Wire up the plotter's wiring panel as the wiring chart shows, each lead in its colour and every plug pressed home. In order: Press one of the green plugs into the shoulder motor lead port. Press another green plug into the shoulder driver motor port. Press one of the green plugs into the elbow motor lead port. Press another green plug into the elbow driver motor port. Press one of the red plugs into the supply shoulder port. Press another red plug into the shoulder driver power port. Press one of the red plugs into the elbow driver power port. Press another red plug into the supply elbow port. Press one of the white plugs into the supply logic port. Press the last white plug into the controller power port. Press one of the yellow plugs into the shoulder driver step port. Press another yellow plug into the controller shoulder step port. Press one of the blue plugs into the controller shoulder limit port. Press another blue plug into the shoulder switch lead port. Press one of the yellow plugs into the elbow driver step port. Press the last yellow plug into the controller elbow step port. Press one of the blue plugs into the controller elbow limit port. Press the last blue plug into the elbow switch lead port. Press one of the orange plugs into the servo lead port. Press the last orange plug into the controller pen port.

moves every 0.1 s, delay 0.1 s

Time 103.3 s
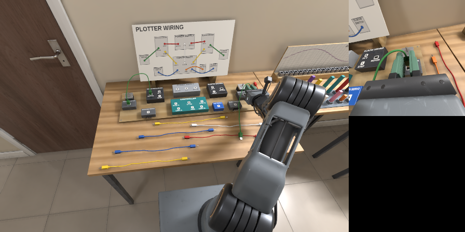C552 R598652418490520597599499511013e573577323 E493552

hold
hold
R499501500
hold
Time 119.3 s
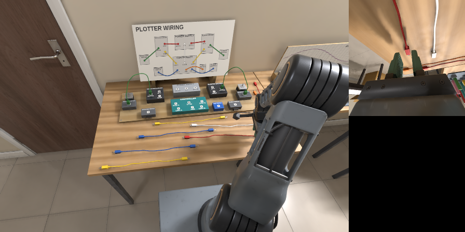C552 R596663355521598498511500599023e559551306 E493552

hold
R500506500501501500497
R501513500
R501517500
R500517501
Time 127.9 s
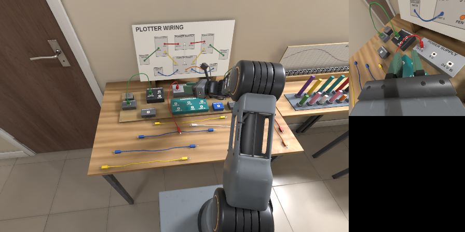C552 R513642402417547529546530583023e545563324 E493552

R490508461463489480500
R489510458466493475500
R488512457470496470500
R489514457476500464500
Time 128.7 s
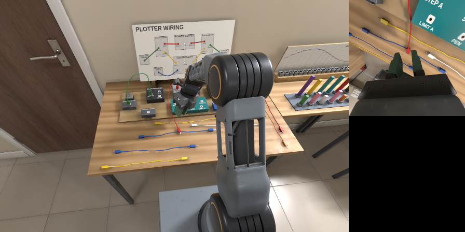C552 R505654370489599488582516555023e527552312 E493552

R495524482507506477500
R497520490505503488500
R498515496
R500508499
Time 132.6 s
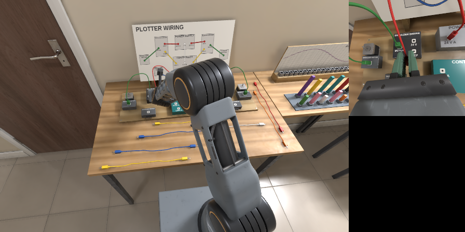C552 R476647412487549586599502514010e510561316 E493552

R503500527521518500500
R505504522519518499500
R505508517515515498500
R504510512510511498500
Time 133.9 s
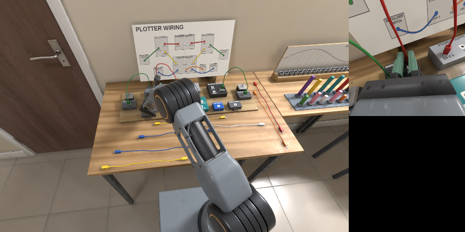C552 R479652424515520597599500485010e500580325 E493552

R500505501
R500505500
R500505500
R500506500
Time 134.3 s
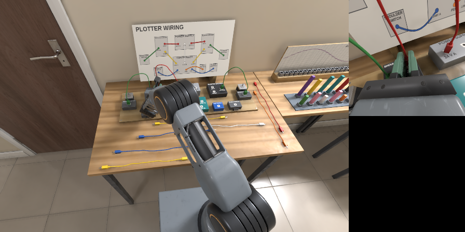C552 R479654424515519597599501484010e500582326 E493552

R500507500
R500508500
R500509500
R500511500498499500500
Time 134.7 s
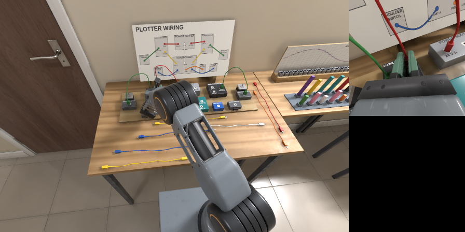C552 R479655424515518597599501484010e500583327 E493552

R500513500497499500500
R500514500496500500500
R500512500496500500500
R500514500
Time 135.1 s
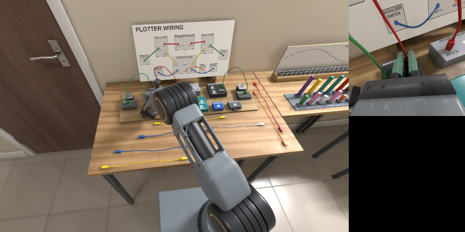C552 R479656424515519597599500485010e499583327 E493552

hold
hold
R501507500498500500500
R501502500499500500513
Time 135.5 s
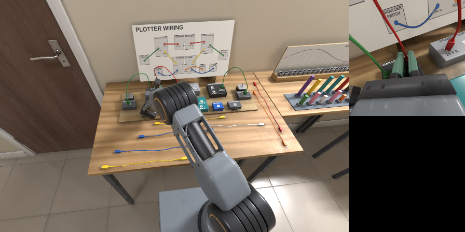C552 R479656424515518597599500485010e500583327 E493552

R501501499
hold
R500499500
R500499499500500500500
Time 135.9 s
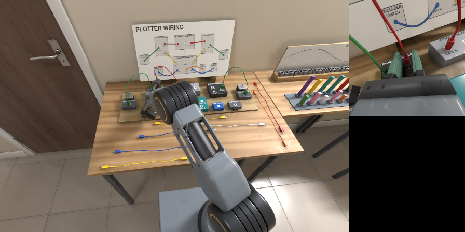C552 R479656423515519597599500485023e500583326 E493552

R499497493
R498493485
R496481475499499500500
R495469468497496500500
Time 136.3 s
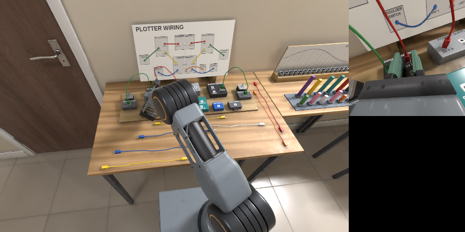C552 R478650415514520597599500486023e500577323 E493552

R499460471487486499500
R507460476477476497500
R532472476472476494500
R556487474471481492500
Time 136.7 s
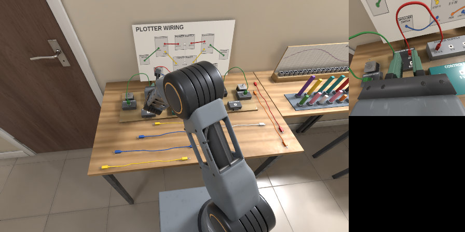C552 R482637406491545589599496513023e514554309 E493552

R569498474473487492500
R572504476476493493500
R572507478479498493500
R572507481481500494500
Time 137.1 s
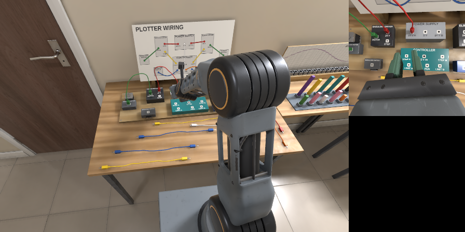C552 R515638395488576564596492527023e530544300 E493552

R572507483482502495500
R572507486484503496500
R572507487485505496500
R571508487485506497500
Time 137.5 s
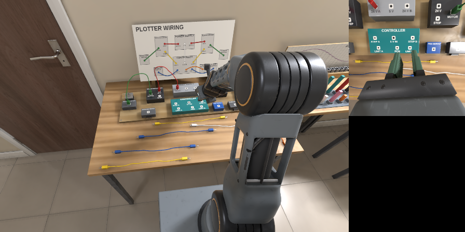C552 R541640389494588548597493525023e539543299 E493552

R571509486486507497500
R571510485486507498500
R570511484485507498500
R570511483485506498500
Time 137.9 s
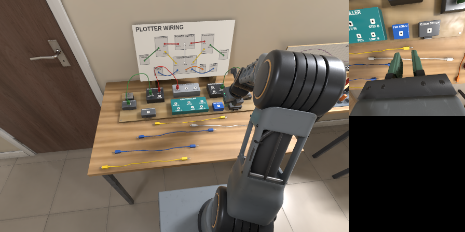C552 R574645382500596527599495516023e549546303 E493552

R569512483485505499500
R569513483484505499500
R569514484484505499500
R568515484484504499500
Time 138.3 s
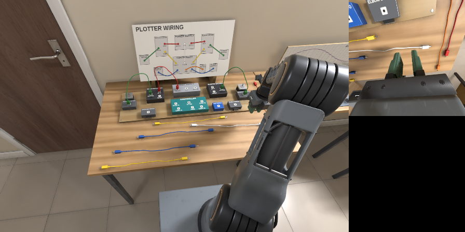C552 R602650375502600504599498510023e562555309 E493552

R566517483483503499500
R562520484483502499500
R551521487486501499500
R539521490490501500500
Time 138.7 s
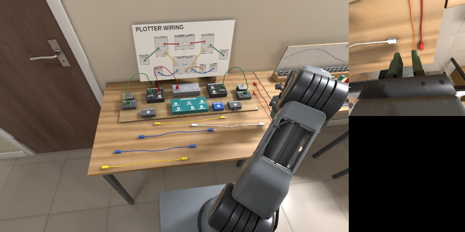C552 R624657369502599484600499508023e576570317 E493552

R523518494
R512514497498500499500
R504507499
R501503500
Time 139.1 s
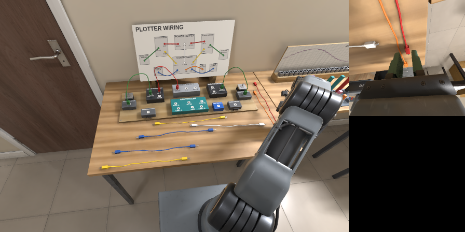C552 R630663367502598480600500508023e580577319 E493552

hold
hold
R500506500500500500497
R500512500
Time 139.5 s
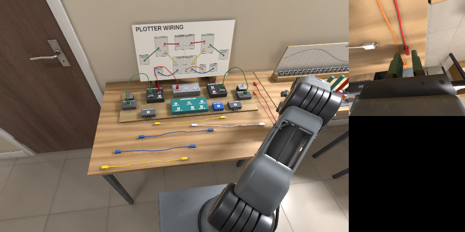C552 R630665367502598480600499508023e581578319 E493552

R500517500
R500517500
R500513500
R500508500
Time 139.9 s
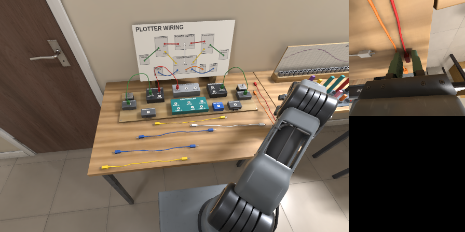C552 R630671367502598480600499508023e582581320 E493552

R500504500
hold
R500502500500500500478
hold
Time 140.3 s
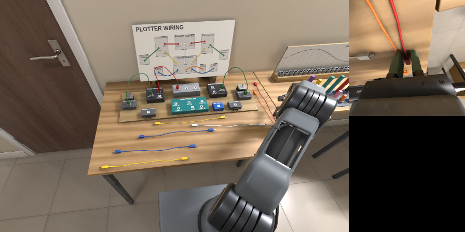C552 R630671367502598480600500508012e582581320 E493552

hold
hold
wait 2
R501496498
R500488494500500500500
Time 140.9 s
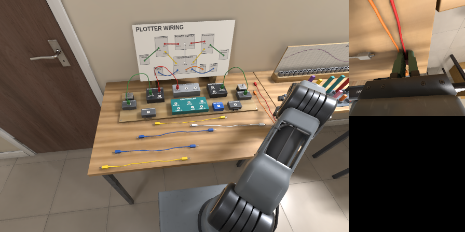C552 R630670367502598480600500508010e582581320 E493552

R497477485502498504500
R493467475505496509500
R491461464508494513500
R489459456511492516500
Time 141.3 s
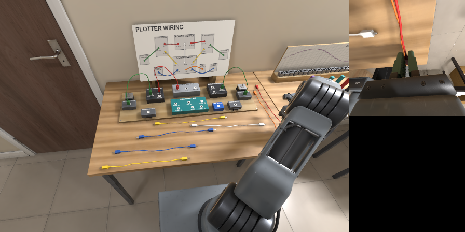C552 R628658357492599487599509514010e580567310 E493552

R487460451512492517500
R487462449512493516500
R487464448512494515500
R487464448512494514500
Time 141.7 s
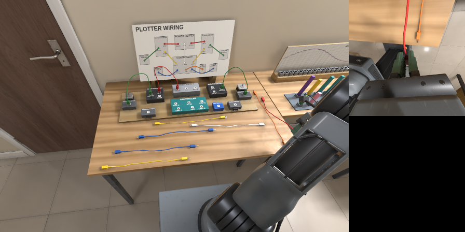C552 R622642336471596503592527527010e576552293 E493552

R487464447513494513500
R485465448514494513500
R480465453517495514500
R474465462521495515500
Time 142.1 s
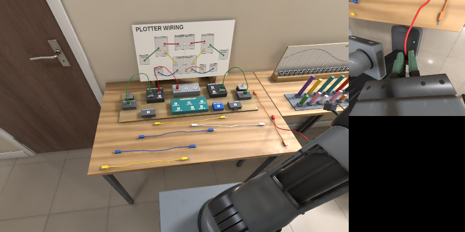C552 R614625312451584523583536544010e569544278 E493552

R468471482524496515500
R464479505526498514500
R462489530525500512500
R463498547523502509500
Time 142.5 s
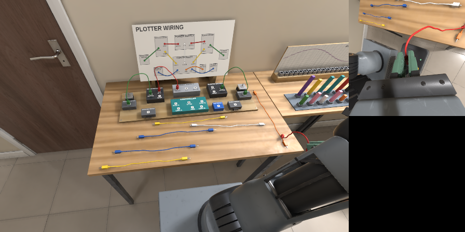C552 R601618315438565545576532557010e563540273 E493552

R467505557519503506500
R470510560516504504500
R474512559513505503500
R476514559511505502500
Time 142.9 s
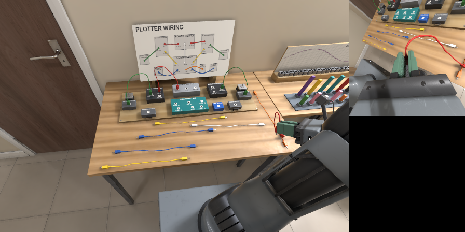C552 R588622339437548562576523560010e563541279 E493552

R477515561510505501500
R477515561509506501500
R477515561509506500500
R477516560509506500500
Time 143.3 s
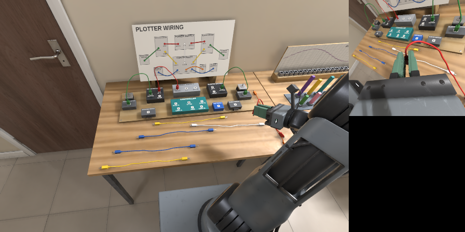C552 R578628365441538572580516557010e566546291 E493552

R478516560509507500500
R478516560509507499500
R478516561508508498500
R478516561508509498500
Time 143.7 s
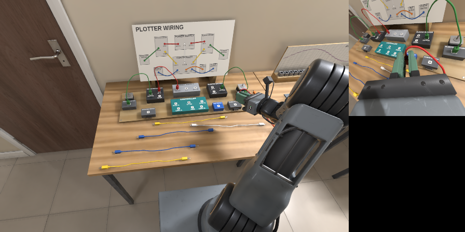C552 R568635394450528582586508550010e565554307 E493552

R478516560507509498500
R478516560507510497500
R479517558506509497500
R480518555504508498500
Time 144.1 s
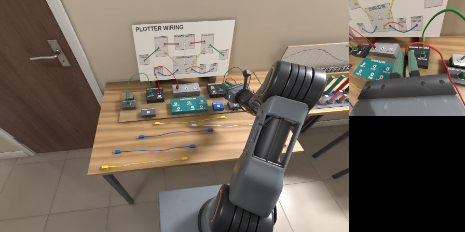C552 R560641416461522589592501540010e559565321 E493552

R483520545503505499500
R487521532
R493519518
R497515508
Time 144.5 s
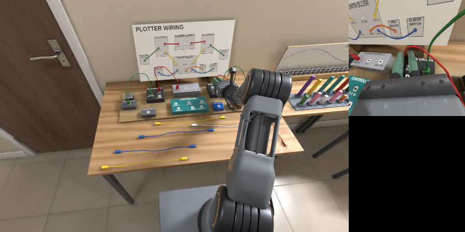C552 R555650430465520591593499536010e556576331 E493552

R499507502
hold
hold
R500500500
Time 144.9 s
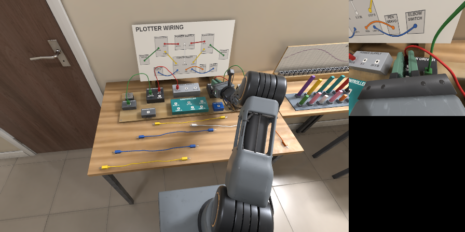C552 R554652431465520591593499536010e556578332 E493552

hold
hold
R500502501
R500504501
R500505500
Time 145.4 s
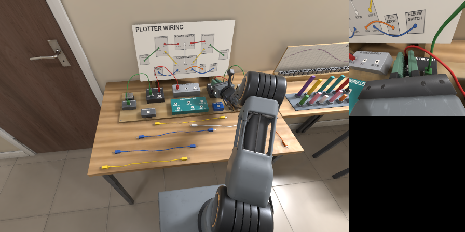C552 R554652431465520591593499536010e556578332 E493552

R500505500
R500506500
R500507500
R500508500499500499500
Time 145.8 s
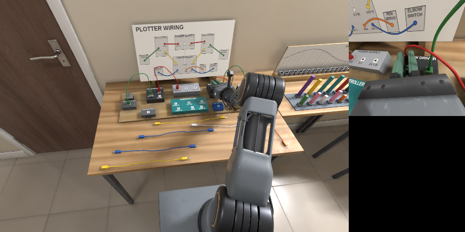C552 R554654431465519592593499536010e556580333 E493552

R500509500
R500510500498500499500
R500512500497500499500
R500514500496500499500
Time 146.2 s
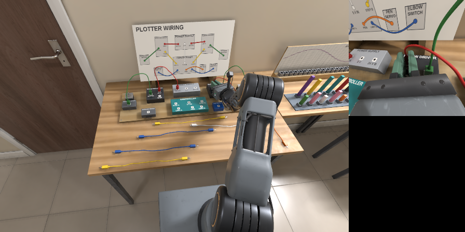C552 R554655431464519591593499537010e556581334 E493552

R500514500
hold
hold
R500507500498500500500
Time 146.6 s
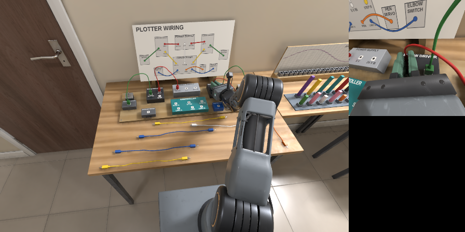C551 R554656432464519591593499537010e557581334 E493552

R501502499499500500513
R501501499
hold
R500500499500500500500
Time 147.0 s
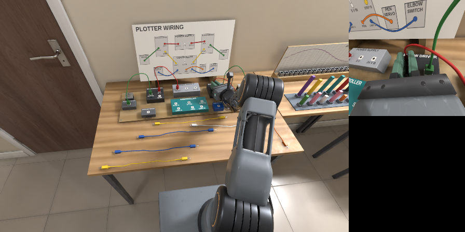C552 R555656431464520591593499537021e557581333 E493552

hold
hold
R501500499
R503498494
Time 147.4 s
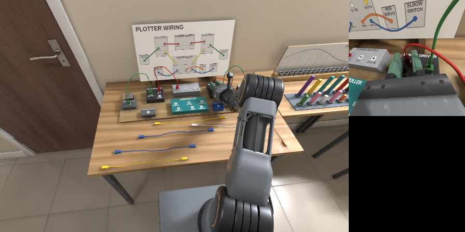C552 R555656431464519591593499537023e557581333 E493552

R505494487
R509483478499499500500
R511470471498496500500
R509454468496488501500
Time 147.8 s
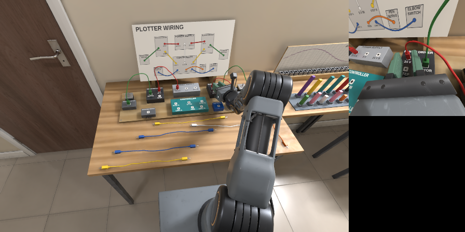C552 R558649422462521590592499539023e559572327 E493552

R507446467491480501500
R510455456485476500500
R514471442481475498500
R517489433479477495500
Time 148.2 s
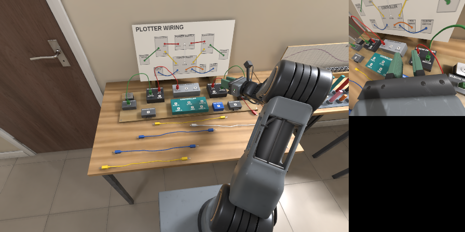C552 R562631403437536569576509564023e563557313 E493552

R519501431478480492500
R522510434474482487500
R527514442471484482500
R532516462469487476500
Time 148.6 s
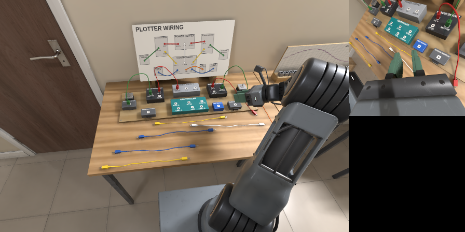C552 R571634376433566534561523576023e564551303 E493552

R534516483470492471500
R533516502473497466500
R531515514477500463500
R526514525482503461500
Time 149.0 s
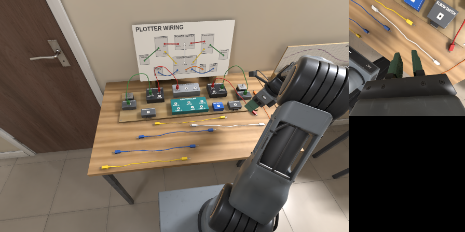C552 R585640374470595498568523569023e562554309 E493552

R522516532487505462500
R515523528493505471500
R509529519496503481500
R505525510499501490500
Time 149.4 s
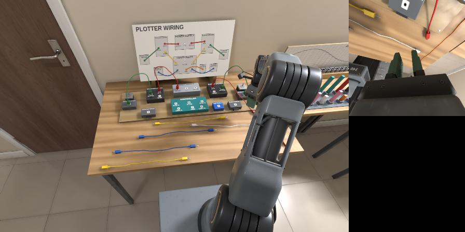C552 R592649384510598484578502563023e558564321 E493552

R502517505
R500509501
R500503500500500500500
hold
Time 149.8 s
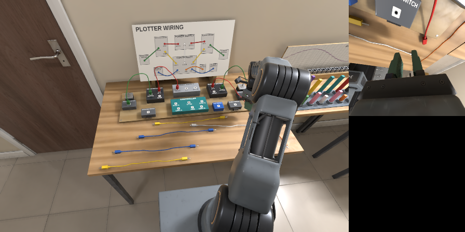C552 R592654385513598485578499562023e559566323 E493552

hold
R504499503501500501500
R510498506503500502500
R518499512507499507500
R524502516511499511500
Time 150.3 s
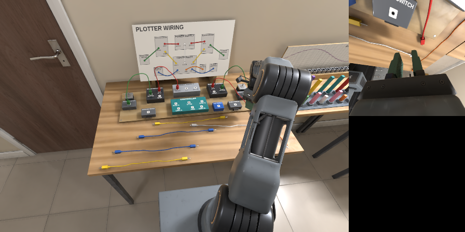C552 R596653388509599490578500563023e562568323 E493552

R523511514512499510500
R516519510510499506500
R507518506
R503513502502500501500
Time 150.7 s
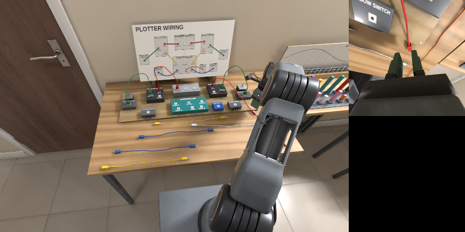C552 R604659393499600503577499564023e568573324 E493552

R500507500
hold
hold
R499506501500500500497
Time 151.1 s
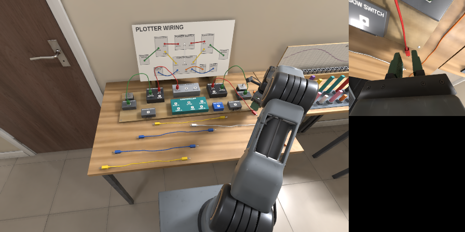C552 R604661393498600503577499564023e568574324 E493552

R499512501500500499500
R499517501
R499517500
R500513500
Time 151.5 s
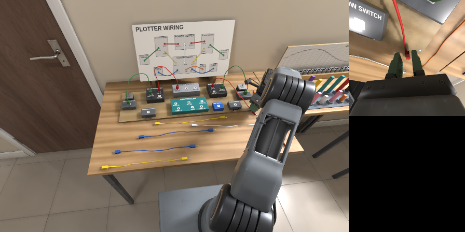C552 R603667393499600503577499564021e569576326 E493552

R500508500
R500504500
R500501500
R500500500500500500479
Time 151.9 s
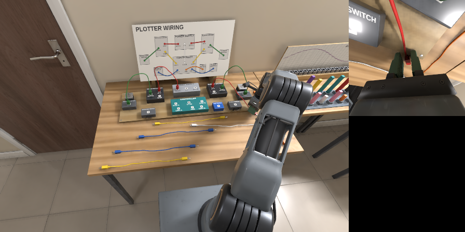C552 R603670393499600503577499564020e569578326 E493552

hold
hold
hold
hold
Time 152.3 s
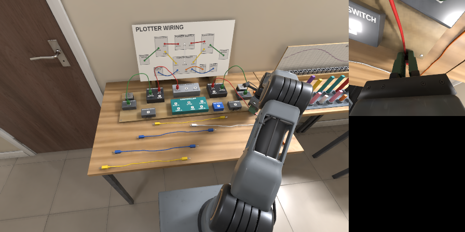C552 R603670393499600503577499564010e569578326 E493552

hold
R499494501
R495486501501501500500
R485475503506504500500
R474469505512508500500
R459467506518512500500
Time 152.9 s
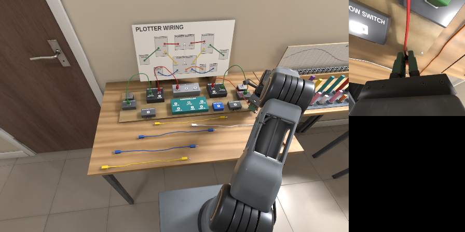C552 R597660394500599512581493559010e565569322 E493552

R447472506521514501500
R440479503521513502500
R439486501519512503500
R437491500517510503500
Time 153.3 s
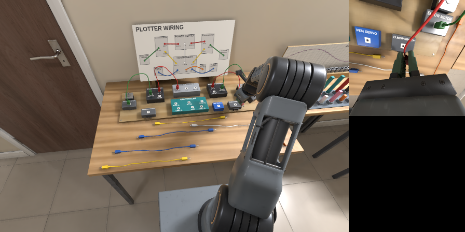C552 R573651396503591541590480538010e551553312 E493552

R436493500516509504500
R436494502517508504500
R437493505518508504500
R437491511521511504500
